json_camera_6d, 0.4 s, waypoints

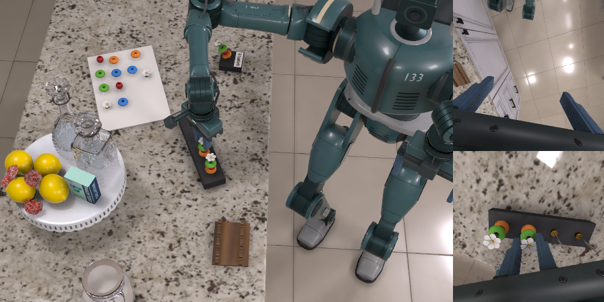R -61 -26 1747, 0 56 83, -65 -63 43, 24. L 406 64 1379, 0 56 83, 84 45 -31, 110. Base. Camera 1526, 0 -56 -83
{"right": {"position": [-0.061, -0.026, 1.747], "rotation": [-0.764, 0.534, -0.363, -0.646, -0.630, 0.431], "gripper": 0.024}, "left": {"position": [0.406, 0.064, 1.379], "rotation": [0.545, -0.691, 0.475, 0.839, 0.451, -0.305], "gripper": 0.110}, "base": [0.000, 0.000, 0.000]}

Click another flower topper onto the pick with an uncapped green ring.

{"right": {"position": [-0.061, -0.024, 1.750], "rotation": [-0.764, 0.529, -0.369, -0.645, -0.631, 0.431], "gripper": 0.039}, "left": {"position": [0.406, 0.064, 1.379], "rotation": [0.545, -0.691, 0.475, 0.839, 0.451, -0.305], "gripper": 0.110}, "base": [0.000, 0.000, 0.000]}
